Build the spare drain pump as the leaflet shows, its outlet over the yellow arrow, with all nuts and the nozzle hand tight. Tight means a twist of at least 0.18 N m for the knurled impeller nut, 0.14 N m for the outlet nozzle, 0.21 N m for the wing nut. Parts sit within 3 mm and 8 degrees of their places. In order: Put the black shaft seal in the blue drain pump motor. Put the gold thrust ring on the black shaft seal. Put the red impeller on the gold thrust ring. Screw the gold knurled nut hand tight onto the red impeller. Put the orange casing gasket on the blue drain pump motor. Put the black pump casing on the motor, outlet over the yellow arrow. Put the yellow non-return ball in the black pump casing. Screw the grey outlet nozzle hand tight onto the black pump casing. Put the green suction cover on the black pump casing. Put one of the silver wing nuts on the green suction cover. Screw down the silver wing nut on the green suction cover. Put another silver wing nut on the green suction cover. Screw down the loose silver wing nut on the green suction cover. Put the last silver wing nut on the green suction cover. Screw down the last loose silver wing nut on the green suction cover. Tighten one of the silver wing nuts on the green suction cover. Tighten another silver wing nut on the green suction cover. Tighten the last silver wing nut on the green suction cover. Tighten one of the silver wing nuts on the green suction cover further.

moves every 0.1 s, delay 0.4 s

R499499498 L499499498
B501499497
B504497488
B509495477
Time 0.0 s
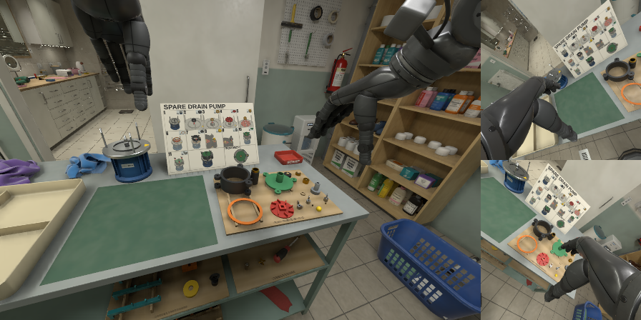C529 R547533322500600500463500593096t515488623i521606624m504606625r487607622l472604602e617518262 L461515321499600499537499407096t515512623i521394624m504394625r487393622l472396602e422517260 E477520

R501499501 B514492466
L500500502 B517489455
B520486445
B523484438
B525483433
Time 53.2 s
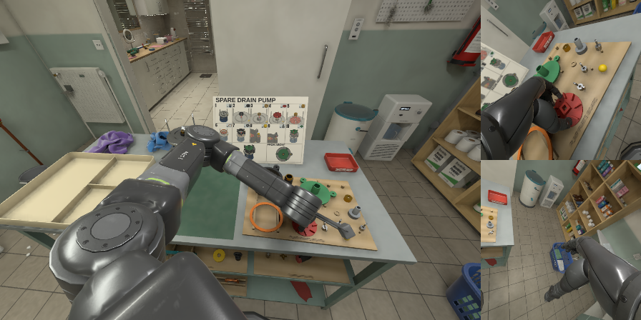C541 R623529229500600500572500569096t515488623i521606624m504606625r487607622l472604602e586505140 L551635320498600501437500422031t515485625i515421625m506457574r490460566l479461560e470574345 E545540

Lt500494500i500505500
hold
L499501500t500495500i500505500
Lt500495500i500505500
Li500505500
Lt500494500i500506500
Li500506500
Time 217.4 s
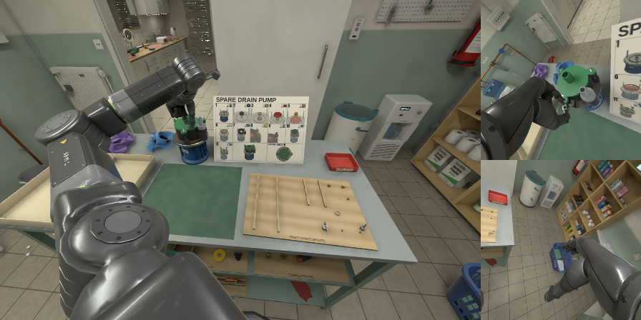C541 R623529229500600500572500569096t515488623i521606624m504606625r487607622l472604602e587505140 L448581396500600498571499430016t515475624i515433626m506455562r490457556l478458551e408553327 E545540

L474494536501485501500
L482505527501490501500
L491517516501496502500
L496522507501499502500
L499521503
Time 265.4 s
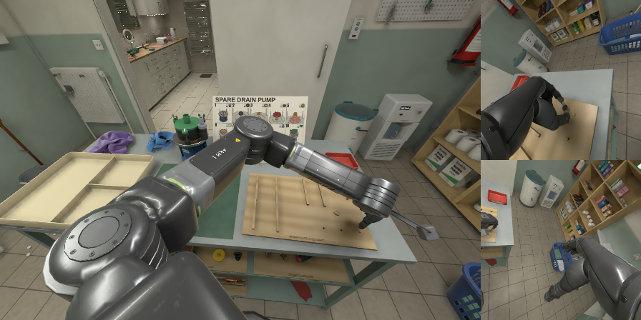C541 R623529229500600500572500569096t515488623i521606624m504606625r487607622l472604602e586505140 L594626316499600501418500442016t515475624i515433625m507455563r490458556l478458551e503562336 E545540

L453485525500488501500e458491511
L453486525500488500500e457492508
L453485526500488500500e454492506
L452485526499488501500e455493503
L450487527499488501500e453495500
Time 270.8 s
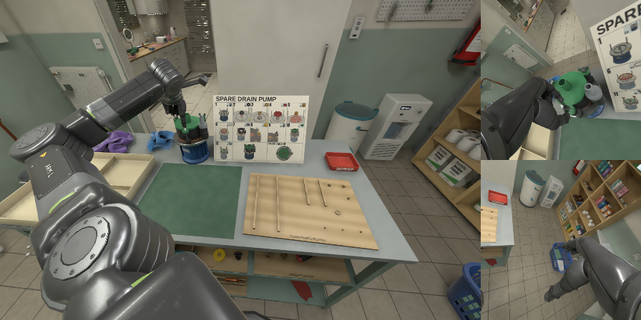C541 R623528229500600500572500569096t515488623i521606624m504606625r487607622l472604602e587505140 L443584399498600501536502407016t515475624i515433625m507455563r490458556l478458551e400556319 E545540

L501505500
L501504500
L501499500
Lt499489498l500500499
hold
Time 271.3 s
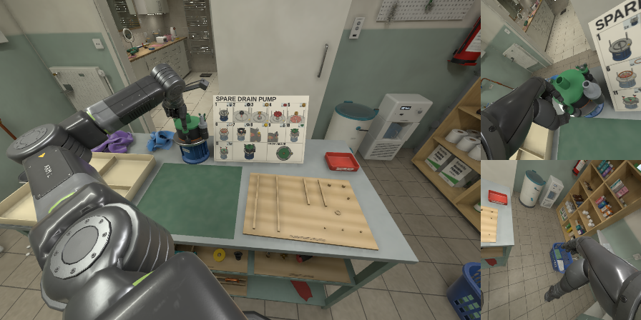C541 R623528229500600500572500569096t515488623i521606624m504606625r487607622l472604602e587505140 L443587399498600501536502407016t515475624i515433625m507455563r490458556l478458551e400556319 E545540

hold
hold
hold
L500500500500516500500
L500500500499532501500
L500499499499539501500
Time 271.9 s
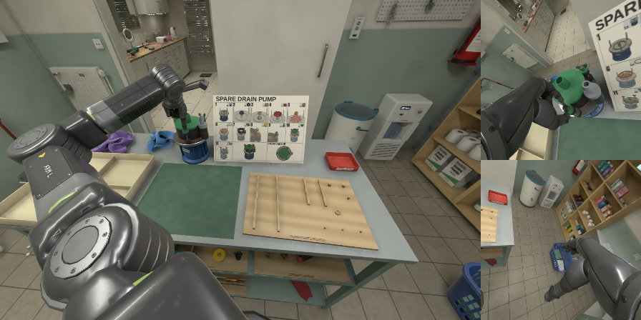C541 R623528229500600500572500569096t515488623i521606624m504606625r487607622l472604602e587505140 L443587399498600501536502407016t515475624i515433625m507455563r490457556l478458551e400556319 E545540

L500500499500539500500
L500500500500539500500e494506490
L500499500500537500500
L500499500500524500500
hold
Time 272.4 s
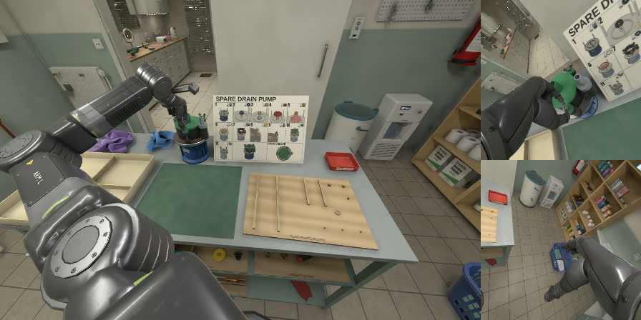C541 R623528229500600500572500569096t515488623i521606624m504606625r487607622l472604602e587505140 L443587399497600501492500400015t515474625i515432625m507455563r490457556l478458551e396558314 E545540

hold
hold
Lt500495499i501507499
Lt500501500i500501500
Li500499500
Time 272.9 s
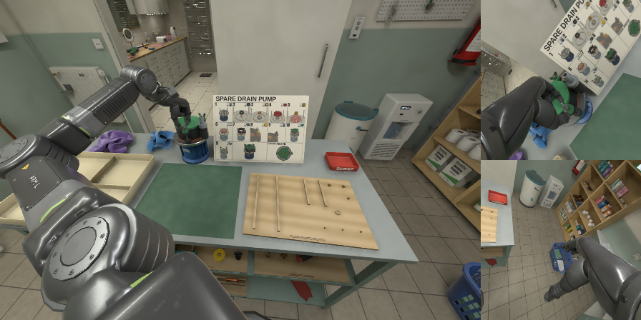C541 R623528229500600500572500569096t515488623i521606624m504606625r487607622l472604602e586505140 L443586399498600502452501412015t515474625i515432625m507455563r490457556l478458551e395559313 E545540

Lt500502500i500499500
Lt500502500i500498500
Lt500503500i500498500
Lt499508500i500492500m500501504r500500503l500501503
Lt499513500i500487500m500501507r500501504
Lt500516500i500484500m500502507r500502507l501502506
Lt500518500i500483500m499500506l501501503
Lt500514500i500487500m499500504r500500504
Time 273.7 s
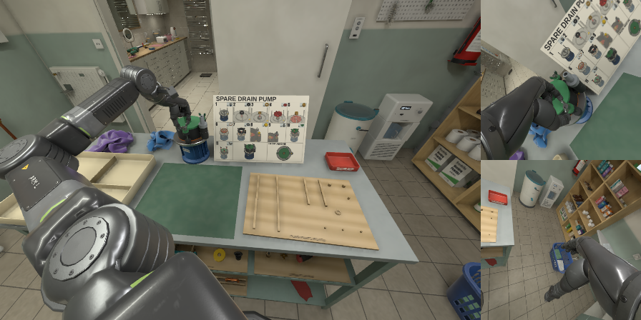C541 R623528229500600500572500569096t515488623i521606624m504606625r487607622l472604602e587505140 L443587399498600502452500412021t516478625i515428626m507455563r490457556l478458551e395559312 E545540

Li500493499m500499503r500500502l500500502
Lr500500502
Lr500500502
L502500497r500500502l500500502
L501501491499500499500
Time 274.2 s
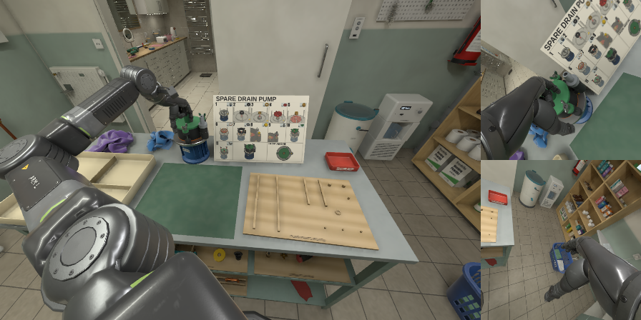C541 R623528229500600500572500569096t515488623i521606624m504606625r487607622l472604602e587505140 L443587399498600502452500412055t515501625i515405626m506457573r490459563l479460556e395559312 E545540

L501503482
L503505474499500500500
L500504472
L494502477e491509481
L489501484
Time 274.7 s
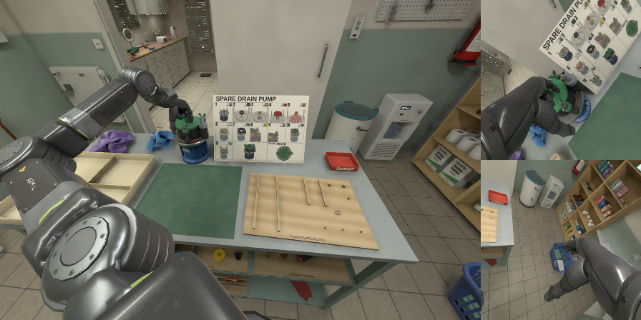C541 R623528229500600500572500569096t515488623i521606624m504606625r487607622l472604602e587505140 L443587397499600501452500412057t515502625i515404625m507456574r490459566l478461559e394559311 E545540

L488500491
L488500496
L488500501
L489499506
L490499510
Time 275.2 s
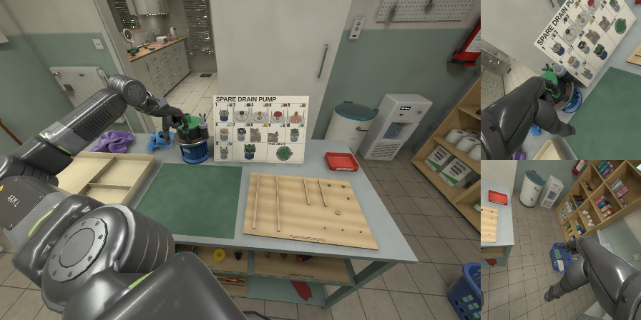C541 R623528229500600500572500569096t515488623i521606624m504606625r487607622l472604602e587505140 L439589385498600501452500412057t515502625i515404625m507456574r490459566l478461559e389563302 E545540

L494499514
L500499516i497499500
L506499514
L511500511i498497500
L515500507i499496499
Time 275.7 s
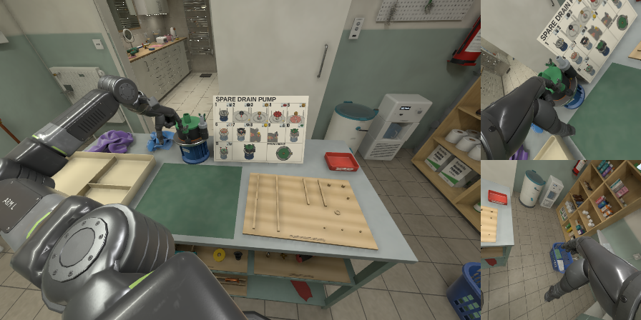C541 R623528229500600500572500569096t515488623i521606624m504606625r487607622l472604602e587505140 L433589387498600500452500412057t515502625i516406626m507456574r490459566l478461559e388563300 E545540

L517500501i500495499
L516499495i501495499
L514499489i502496499
L509500485i503498500e497505493
L502500484
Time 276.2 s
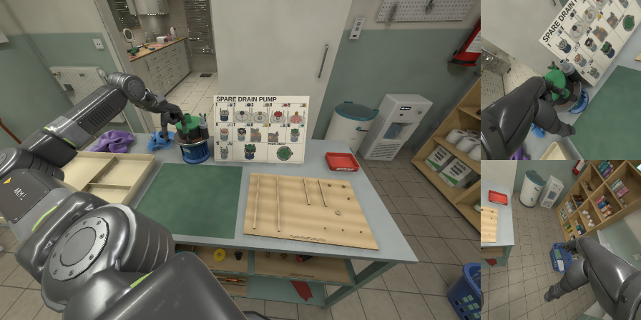C541 R624528229500600500572500569096t515488623i521606624m504606625r487607622l472604602e587505140 L437589392498600501452500412056t515502625i513407626m507456574r490459566l478461559e391561305 E545540

L496500486i503503501
L492499489i503506502
L488499494i501508502
L486499499i500509502
L487500505i499509502
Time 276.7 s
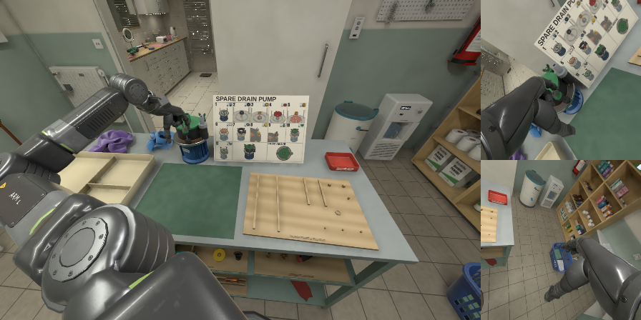C541 R623528229500600500572500569096t515488623i521606624m504606625r487607622l472604602e587505140 L440589386498600501453500412061t515502625i514397624m507456574r490459566l478461559e389562302 E545540

L490501511i498507501
L495501514i498504500
L501500515i498501500
L507500513i497498499
L512500510i497495499
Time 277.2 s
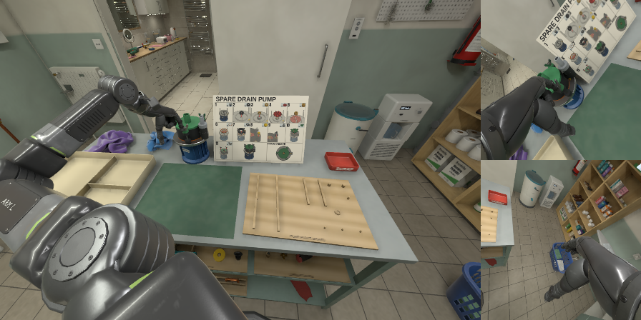C541 R623528229500600500572500569096t515488623i521606624m504606625r487607622l472604602e587505140 L434589386499600500452500412056t515502625i518406626m507456574r490459566l478461559e388563299 E545540

L514500505i497493499
L516501500i498491498
L517500495i500490498
L516499490i502491498e499504497
L511498486i503496500
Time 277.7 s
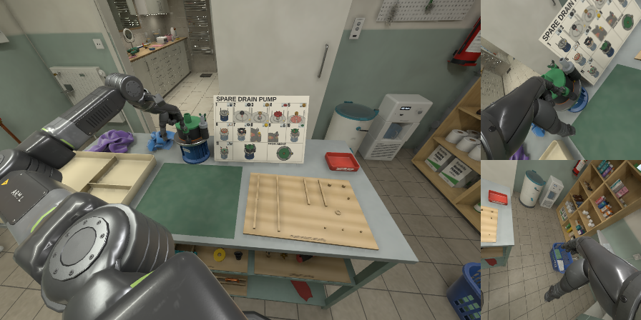C541 R623528229500600500572500569096t515488623i521606624m504606625r487607622l472604602e587505140 L436589392499600500452500412053t515502625i514412626m507456574r490459566l478461559e390561304 E545540

L503499484i504500501
L496499485i504503502
L490500489i504507502
L487500494i502509502
L487500500i500510502
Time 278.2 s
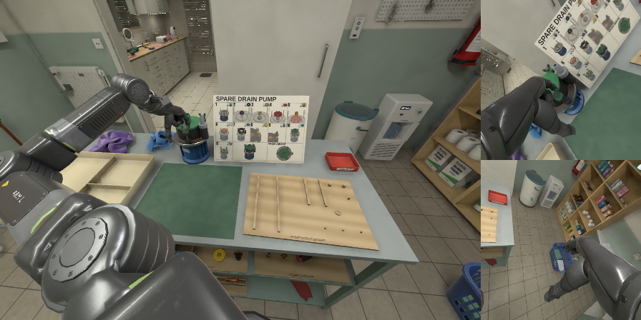C541 R624528229500600500572500569096t515488623i521606624m504606625r487607622l472604602e587505140 L441590388498600501453500412061t515502625i512397623m507456574r490459566l478461559e390562303 E545540

L488500506i499509502
L490500511i499507501
L495500514
L501500515i498500500
L507500513i497497500
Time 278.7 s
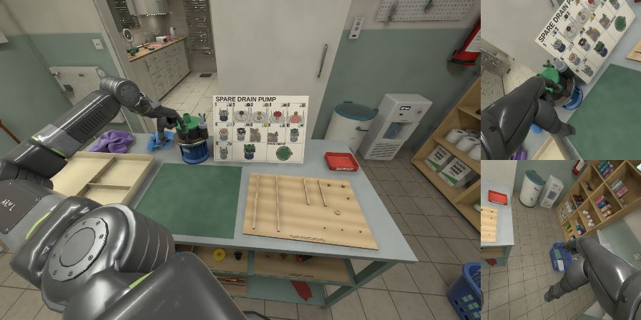C541 R623528229500600500572500569096t515488623i521606624m504606625r487607622l472604602e587505140 L435590385499600501452500412058t515502625i518403625m507456574r490459566l478461559e388563299 E545540

L512500510i497495499
L515500505i497493499
L517500500i498491498
L517500494i500489498e501503501
L516499489i502491498
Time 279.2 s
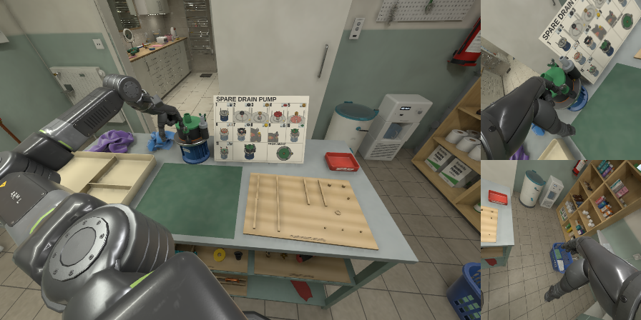C541 R623528229500600500572500569096t515488623i521606624m504606625r487607622l472604602e587505140 L435590391499600500452500412054t515502625i516411627m507456574r490459566l478461559e390562303 E545540

L510498486
L503498484i504501501
L499499487i504503501
Li503506502
L500500498i502507502
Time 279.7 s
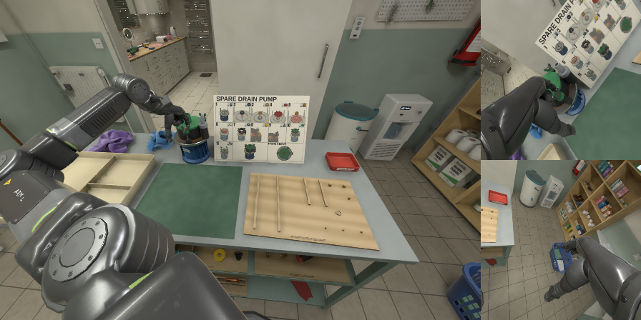C541 R624528229500600500572500569096t515488623i521606624m504606625r487607622l472604602e587505140 L441590388498600501453500412060t515502625i512398623m507456574r490459566l478461559e390562303 E545540

Li501508502
Li500508502
Li499507501
L501493500i499507501
L500481500
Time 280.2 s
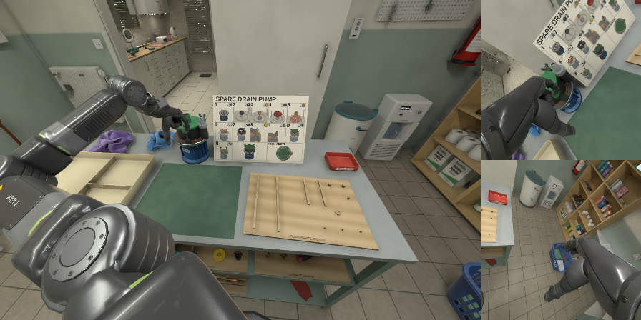C541 R623528229500600500572500569096t515488623i521606624m504606625r487607622l472604602e587505140 L440590385498600501452500412060t515502625i516399624m507456574r490459566l478461559e389563301 E545540

L504473506500499500500
L512471516500496500500i498502500
L520474525500494500500i498498500
L524479531500493500500i499496500
L525483531500494500500
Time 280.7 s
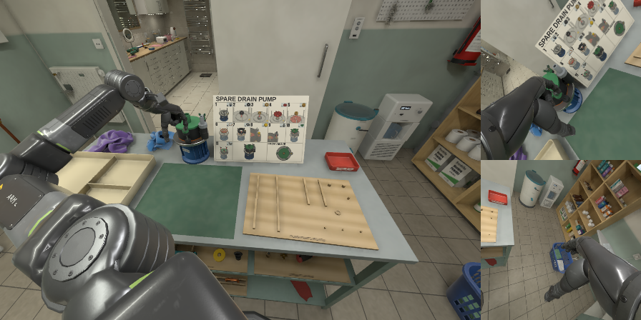C541 R623528229500600500572500569096t515488623i521606624m504606625r487607622l472604602e587505140 L440585385498600500452500412056t515502625i517408626m507456574r490459566l478461559e389562302 E545540

L521487526500495501500
L514491517501496501500
L507495507501498500500
hold
hold
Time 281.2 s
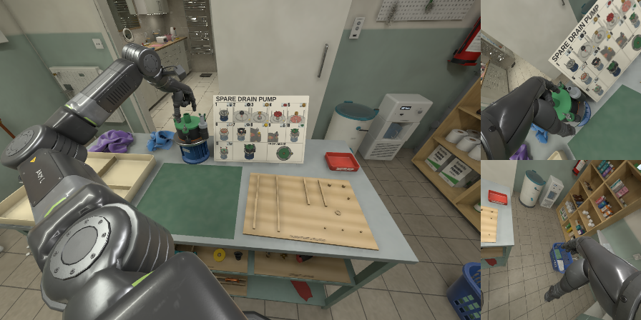C541 R623528229500600500572500569096t515488623i521606624m504606625r487607622l472604602e587505140 L450574399499600499461499408057t515502625i515405626m507456574r490459566l478461559e398556317 E545540

L501499500
B498503497
B491512489
B481524479
B473535471
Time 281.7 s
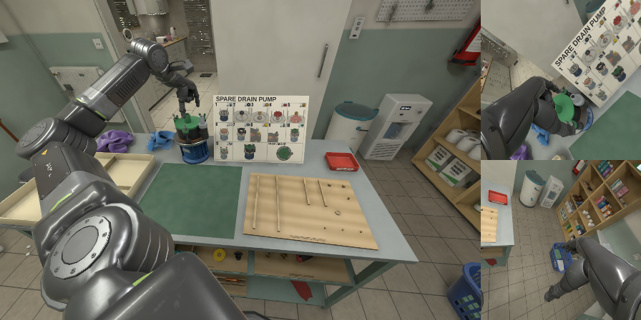C541 R623528229500600500572500569096t515488623i521606624m504606625r487607622l472604602e587505140 L453572402499600500464500407057t515502625i515404626m507456574r490459566l478461559e402555322 E545540

B468542465
B467543463
B469541465
B475534471
B483523480
